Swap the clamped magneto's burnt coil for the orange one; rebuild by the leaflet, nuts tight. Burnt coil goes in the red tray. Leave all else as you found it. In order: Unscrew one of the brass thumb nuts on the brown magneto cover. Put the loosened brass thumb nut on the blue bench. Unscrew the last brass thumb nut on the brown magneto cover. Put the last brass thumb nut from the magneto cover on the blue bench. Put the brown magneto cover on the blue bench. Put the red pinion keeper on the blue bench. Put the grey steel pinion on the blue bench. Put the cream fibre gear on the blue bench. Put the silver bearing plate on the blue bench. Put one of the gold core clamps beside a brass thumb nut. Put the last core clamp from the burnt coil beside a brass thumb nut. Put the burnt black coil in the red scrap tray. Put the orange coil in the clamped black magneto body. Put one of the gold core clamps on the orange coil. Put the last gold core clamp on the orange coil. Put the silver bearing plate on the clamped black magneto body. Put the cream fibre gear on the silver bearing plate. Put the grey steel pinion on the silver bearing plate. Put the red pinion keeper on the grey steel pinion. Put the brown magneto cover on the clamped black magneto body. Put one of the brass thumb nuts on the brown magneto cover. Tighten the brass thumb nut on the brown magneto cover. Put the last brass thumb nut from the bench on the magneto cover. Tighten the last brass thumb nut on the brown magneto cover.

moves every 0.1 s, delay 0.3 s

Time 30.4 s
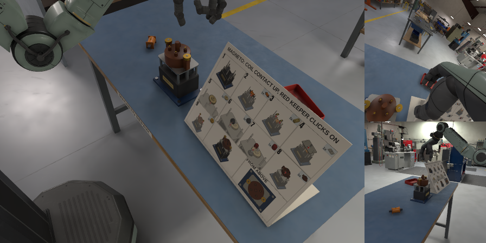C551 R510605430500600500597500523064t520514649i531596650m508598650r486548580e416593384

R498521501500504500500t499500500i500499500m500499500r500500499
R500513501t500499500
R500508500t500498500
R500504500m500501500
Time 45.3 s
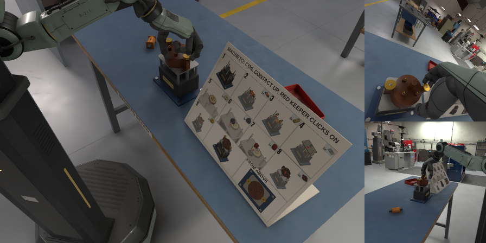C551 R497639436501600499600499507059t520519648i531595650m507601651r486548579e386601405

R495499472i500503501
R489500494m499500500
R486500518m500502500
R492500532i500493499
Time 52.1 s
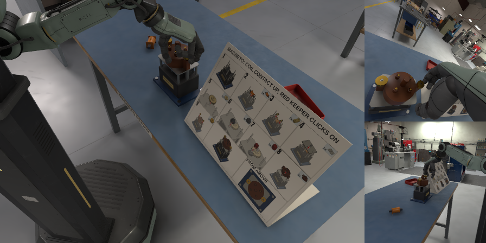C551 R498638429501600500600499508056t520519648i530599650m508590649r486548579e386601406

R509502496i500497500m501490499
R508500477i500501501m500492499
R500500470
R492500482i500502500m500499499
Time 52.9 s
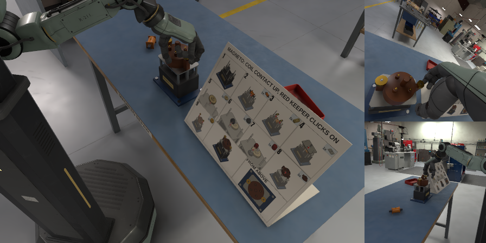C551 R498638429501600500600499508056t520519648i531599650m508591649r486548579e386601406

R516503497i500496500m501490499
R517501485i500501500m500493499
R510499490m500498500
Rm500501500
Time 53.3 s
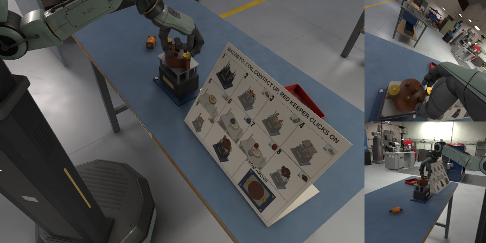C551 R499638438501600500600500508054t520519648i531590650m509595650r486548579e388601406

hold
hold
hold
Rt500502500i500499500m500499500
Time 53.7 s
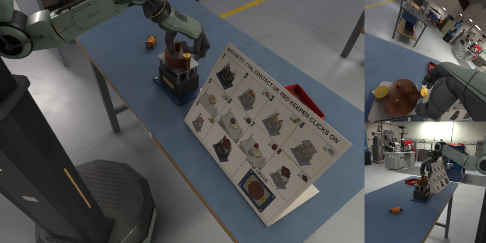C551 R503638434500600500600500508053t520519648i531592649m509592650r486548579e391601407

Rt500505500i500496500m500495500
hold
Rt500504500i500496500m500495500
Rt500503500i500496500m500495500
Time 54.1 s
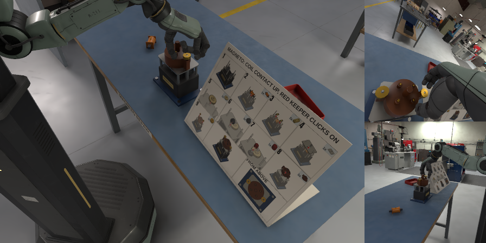C551 R502638434500600500600500508052t520520648i531592649m509592650r486548579e391601407

Rt500503500m500495500
Rt500503500i500497500m500495500
Rt500504500i500497500m500495500
Ri500497500m500495500
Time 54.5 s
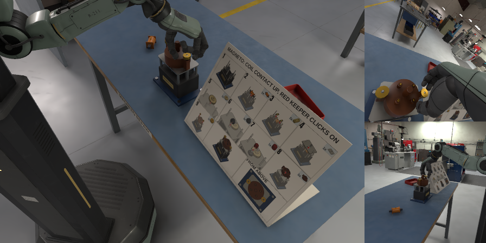C551 R502638434500600500600500508041t520525648i531586649m509585650r486548579e391601407

Rt500504500i500497500m500495500
Rt499504500i500497500m500499500
Rt499504500i500497500m500501500
Rt500504500i500497501
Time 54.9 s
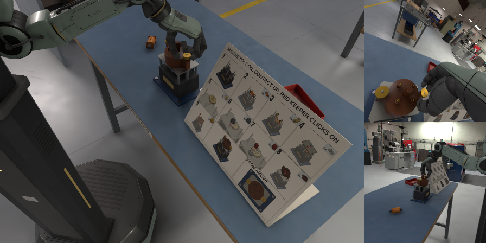C551 R502638434500600500600500508032t520529648i531582649m509579650r486548579e391601407

Rt500504500i500497500
Rt500504500i500496500
Rt500504500i500499500
Rt500504500
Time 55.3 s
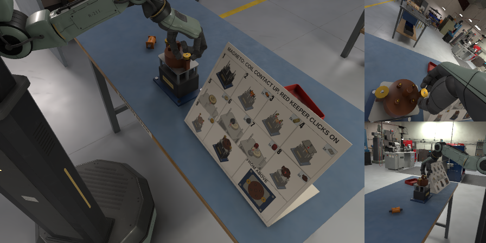C551 R502638434500600500600500508026t519534648i531579650m509580650r486548579e391601407

Rt500504500
Rt500501500
Rt500504499i500496499m499497499
Rt501509497i499493498m499494498r500500497
Rt501513496i499491498m499492498
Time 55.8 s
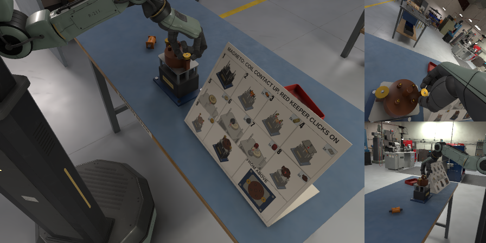C551 R502638434500600500600500508021t520539649i531578650m509580650r486548579e391601407

R500500500t501513496m500494498r500500496
Rt501513496i499492498m500494498r500500497
Rt501514496i499491498m500493498r500500497
Rr500501497
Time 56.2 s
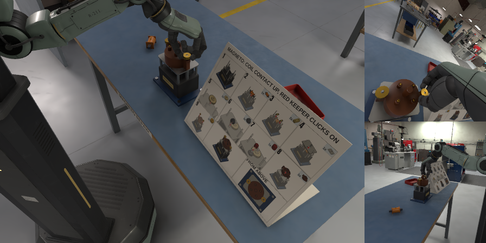C551 R502638434500600500600500508017t520541648i531576650m508577650r486548576e391601407

Rr500501497
Rt502515495i498492497m500493497r500501497
Rr500501497
R500500500500499500500
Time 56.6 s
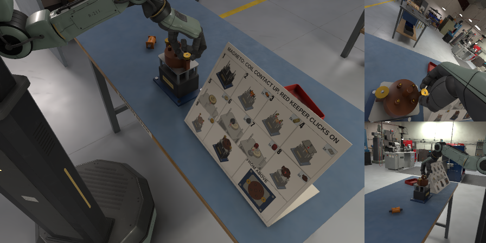C551 R503638434500600500600500508016t519541648i532575650m508577650r486549572e391601407

R500499500500492500500r500501498
R500499500500485500500
R500498500500482500500t502516494i498491497r500502499
R500498500500481500500t502518494i498490497m500492497
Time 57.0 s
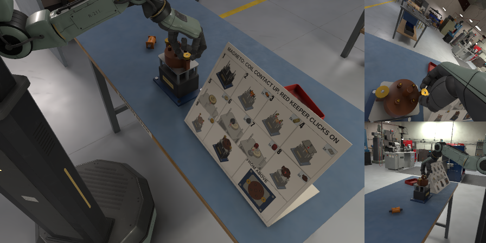C551 R502638434500600500599500511016t520541648i531575650m508577649r486550569e391601407

R500499500500481500500
R500499500500481500500
R500499500500481500500
R500499500500481501500
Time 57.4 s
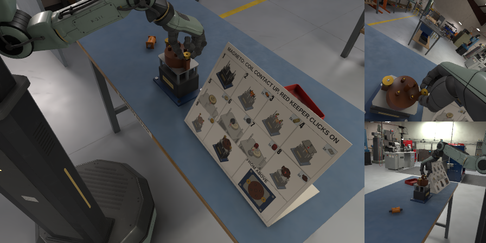C551 R502638434500600500592500538016t520541648i531575650m508577649r486552568e393601407

R500499500501482501500
R500499501501482500500
R500497501500481500500
R500494501500483500500
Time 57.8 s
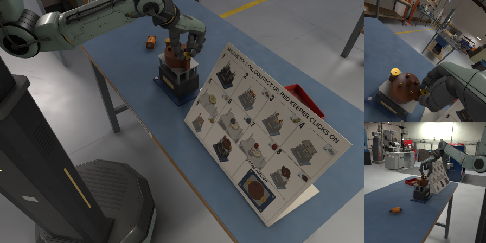C551 R502638434500600500577500564016t519541648i531575650m508577649r486552568e398600407

R500489501500490501500
R500486501
R500491500
R499497500500500500500
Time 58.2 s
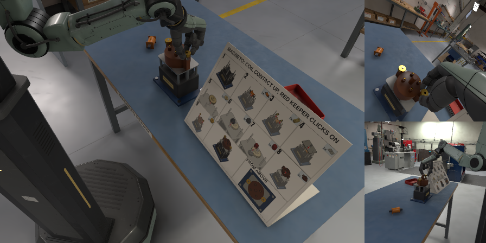C551 R503636434501600500558500581016t519541648i531574650m508577649r486552568e404600407

hold
hold
R495491506500502500500
R488482515500503500500
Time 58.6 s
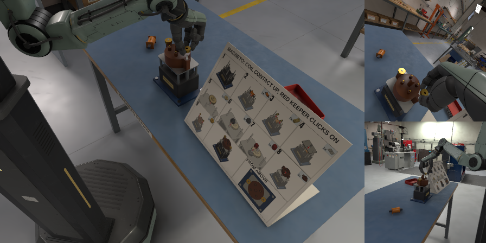C551 R502632434500600500557500582016t519541648i531574650m508577649r486552568e407599407

R478486527500503500500
R469496537500504500500
R466505541500504500500
R466510540501504500500
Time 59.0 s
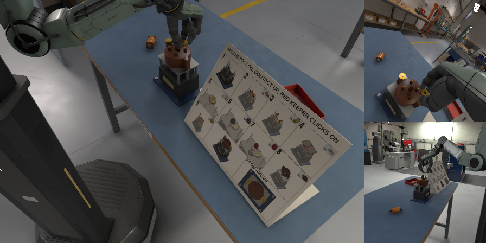C551 R499628439500600500559500580016t519541648i531574650m508577649r486552568e405600407

R468516538501505500500
R470523536501505500500
R473531533501505500500
R476537529501505500500
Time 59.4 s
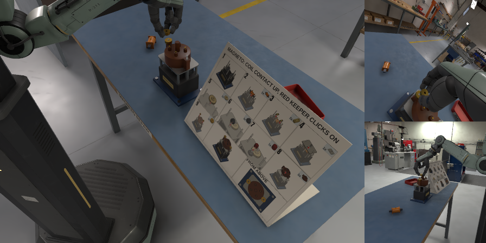C551 R484631457500600500565500576016t519541648i531574650m508577649r486552568e392601407

R480543523501505500500
R485548518501505500500
R489551513502504500500
R493551509502504500500
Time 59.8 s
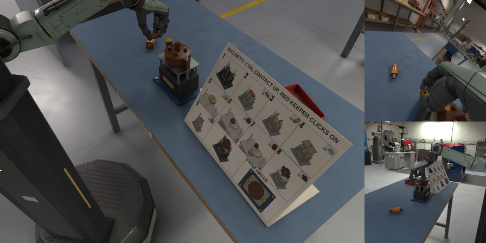C551 R473645471500600499571500571016t519541648i531574650m508577649r486552568e383600402

R496550505501504500500
R498545502501503499500
R500532501501502499500
R500519500
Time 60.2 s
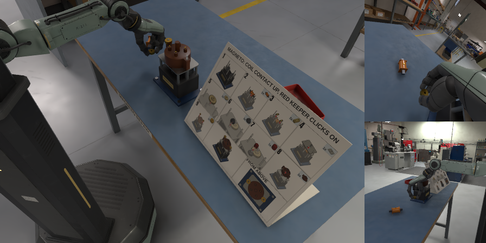C551 R468665476500600500575500566016t519541648i531574650m508577649r486552568e382600399

R501509499
hold
hold
hold
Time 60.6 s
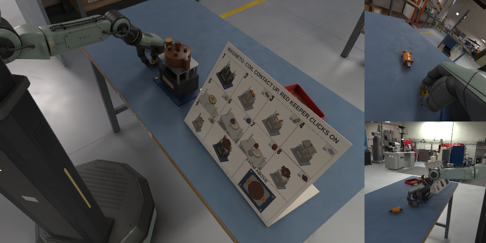C551 R468680477500600501577499564016t519541648i531574650m508577649r486552568e383600401

Rt501509498i499495499m500496499
Rt499500500i500499500m500499500
Rt500499500i500501500m500501500
hold
Rt500500499i500501500m500501500
Rt500499500i500501500m500501500
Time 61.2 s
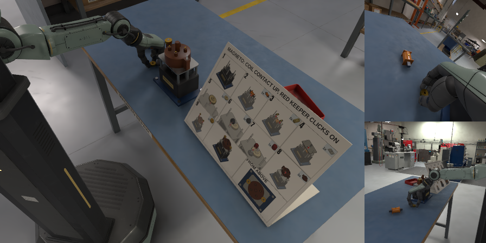C551 R468680477500600501577499564018t519539648i531575650m508578650r486552568e383600401

Rt500495500i500505500m500505500r500500501
Rt501488500i499510499m500510499r500498505
Rt501483500i499511500m500511500r500499506
Rt501485500i500511500m500511500r500499506
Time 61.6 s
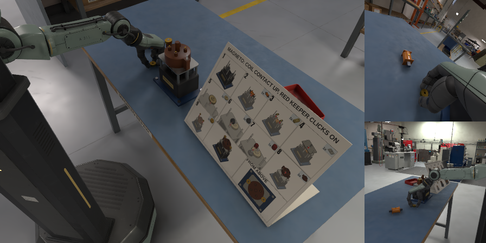C551 R468680477500600501577499564021t519538648i531577650m508580650r486552568e383600401

Rr500499506
Rt500497500m500502500r500498505
Rm500499500r500498504
hold
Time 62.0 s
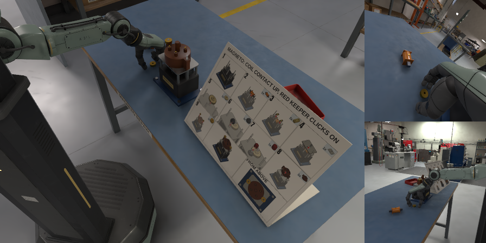C551 R468680477500600501577499564052t520521648i531590650m508593650r486550575e383600401

R500495500
R500487500
R500477500500499500500
R500467499499497500500
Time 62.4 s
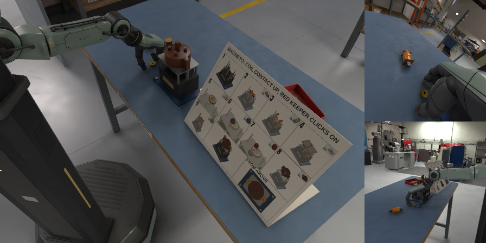C551 R468680477500600501577499564054t520519648i531592650m508593650r486548580e383600401

R501458498499494500500
R503452497500492501500
R506450494500491501500
R509450491500491500500
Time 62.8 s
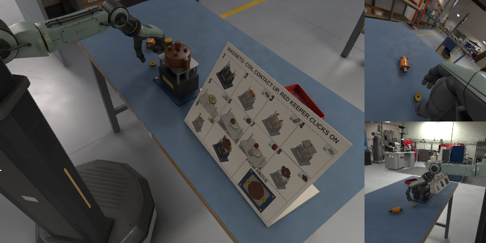C551 R468668476501600501575499566054t520519648i531592650m508593650r486548580e382600399

R513453486499490500500
R517456480499488501500
R522464473499487501500
R529475467499487501500
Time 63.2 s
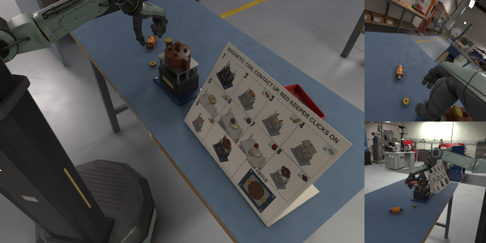C551 R470648474501600501567498575054t520519648i531592650m508593650r486548580e381600401

R528491468499488501500
R523508474499491501500
R515517483499494500500
R506516492
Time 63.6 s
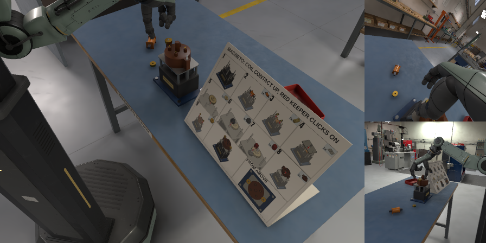C551 R480633462500600501551499586054t520519648i531592650m508593650r486548580e390601406

R501510498
R499505500
hold
hold
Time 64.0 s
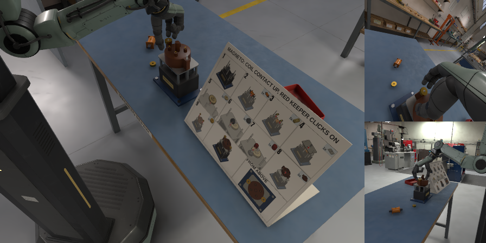C551 R486638454500600500542500591054t520519648i531592650m508593650r486548580e396601408

hold
hold
hold
hold
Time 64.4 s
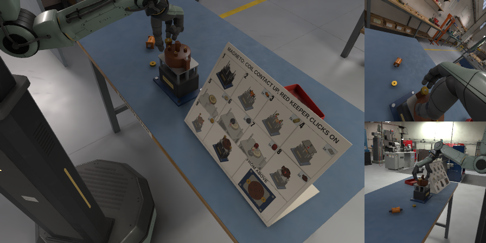C551 R486639454500600500543500590054t520519648i531592650m508593650r486548580e396601408

R510500490
R516500482
R499500487
R478500497
R470500508i500493500
R474500515i500487500
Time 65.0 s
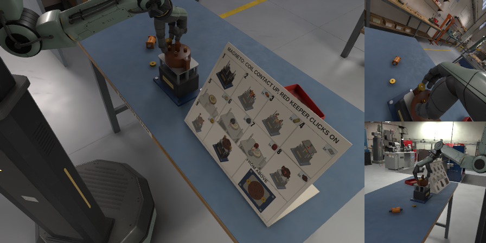C551 R490639450500600500543500590056t520519648i531595650m508593650r486548580e398600408

R494501511i499491499m502493499
R518501502i500499500m502491499
R528501490i500502500m501493499
R523500483i500503500m500495499
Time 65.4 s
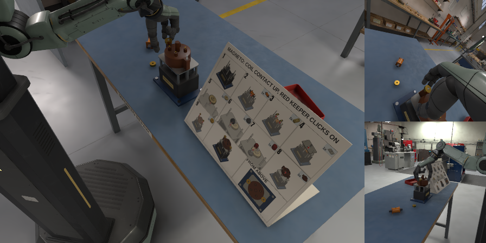C551 R481639453501600500543500590058t520519648i531592650m507600651r486548580e390601407

R500499487m499500500
R476499497m499502500
R468500510i500494500
R473500516i501487500m500502500
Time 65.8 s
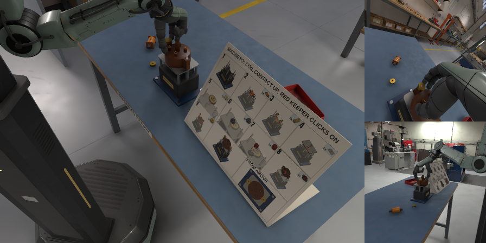C551 R490639450500600500543500590054t520519648i531595650m509590649r486548580e398600408

R494501511i500490500
R518501502i500499500m502491499
R527500490i500502500m501493499
R522500483
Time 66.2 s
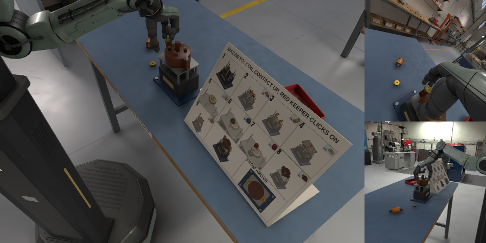C551 R481639453501600500543500590058t520519648i531593650m507600650r486548580e390601407

R499500488m500501500
R477499498
R468499509i500494500m499502501
R473500516i500487500
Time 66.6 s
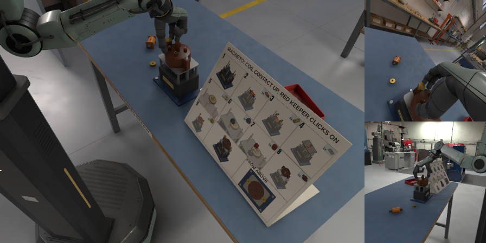C551 R490639450500600500543500590054t520519648i531595650m509590649r486548580e399600408

R494502511i499490499
R518501502i500499500m501491499
R528500490i500502500m500493498
R522500483
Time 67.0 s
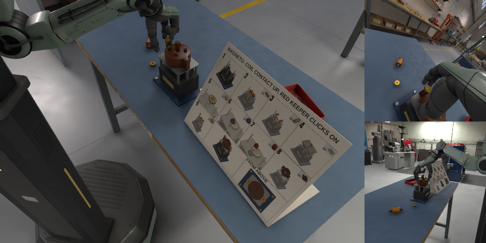C551 R481639453501600500543500590058t520519648i531593650m507600651r486548580e390601407

R499500488m500501500
R476499498
R468499510
R474500516i501487499
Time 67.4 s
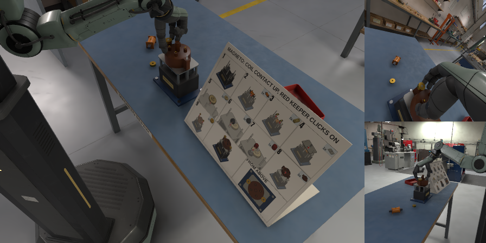C551 R490639450500600500543500590054t520519648i531595650m508590649r486548580e398600408

R494501511i500491499
R517501502i500499500m501491499
R527500490i500502501m500493499
R522500483
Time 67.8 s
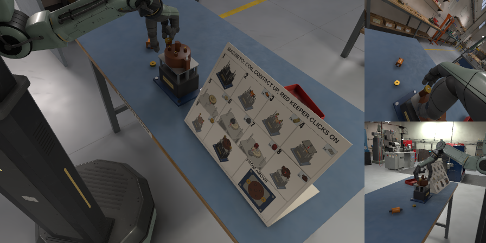C551 R482639453501600500543500590058t520519648i530593650m507600651r486548580e390601407

R500499488m500501500
R477499498
R468500509i500494499
R473500516i501487499m500501500
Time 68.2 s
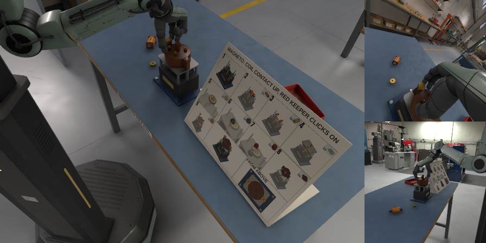C551 R490639450500600500543500590054t520519648i531595650m508590650r486548580e398600408

R494501512i500490499m502493499
R517500502i500499500m501491499
R527500490i500502500m500493499
R523500483
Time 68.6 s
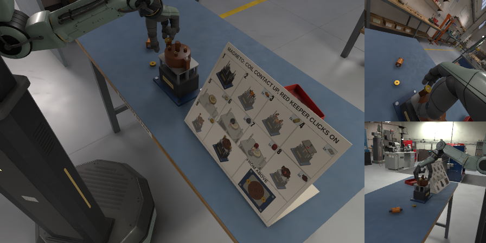C551 R482639453501600500543500590058t520519648i531593650m507600651r486548580e390601407

R500500488m500501500
R476499498
R468499509i500494500
R473500516i500487500
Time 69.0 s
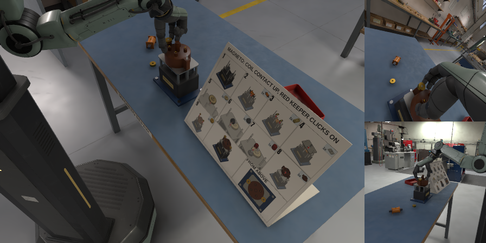C551 R490639450500600500543500590054t520519648i531595650m508590649r486548580e399600408

R494501512i499490500
R518501502i500499500m501491499
R527500490i500502500m500493499
R522500483
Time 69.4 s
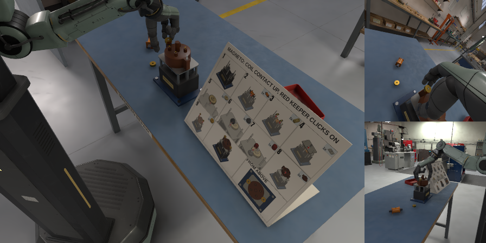C551 R481638453501600500543500590058t520519648i531593650m508600651r486548580e390601407

R500500488m500501500
R476499498
R468499509
R473500516i501487499
